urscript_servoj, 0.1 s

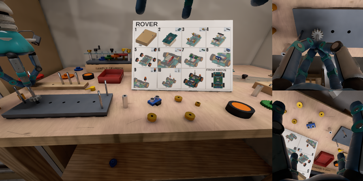R joints 93 17 -47 96 93 -115 8, 354 17 247, 0 0 -100, 0 100 0, 126, tips 0 -73 123, 72 0 123, 0 72 123, -72 0 123. L joints 33 101 -36 133 -85 79 22, 299 409 90, -3 2 -100, 92 -39 -4, 2, tips 0 6 123, 8 0 123, 0 -9 123, -7 0 123. Torso joints 405. Base. Head 19 29. Camera 163 30 203, 83 29 -48, 33 -94 0
servoj([1.6210, 0.2954, -0.8280, 1.6740, 1.6298, -2.0102, 0.1378]) # right
rq_move(0) # right
set_thumb([0.000, -0.073, 0.123]) # right
set_index([0.072, 0.000, 0.123]) # right
set_middle([0.000, 0.072, 0.123]) # right
set_ring([-0.072, 0.000, 0.123]) # right
servoj([0.5702, 1.7677, -0.6327, 2.3243, -1.4877, 1.3800, 0.3922]) # left
rq_move(251) # left
set_thumb([0.000, 0.006, 0.123]) # left
set_index([0.008, 0.000, 0.123]) # left
set_middle([0.000, -0.009, 0.123]) # left
set_ring([-0.007, 0.000, 0.123]) # left
set_torso([0.405])
set_base([0.000, 0.000, 0.0000])
set_head([0.3395, 0.5037])

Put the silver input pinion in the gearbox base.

servoj([0.5664, 1.7672, -0.6348, 2.3249, -1.4919, 1.3763, 0.3924]) # left
rq_move(255) # left
set_thumb([0.000, -0.010, 0.112]) # left
set_index([-0.013, -0.003, 0.109]) # left
set_middle([0.001, 0.018, 0.103]) # left
set_ring([0.012, -0.003, 0.111]) # left
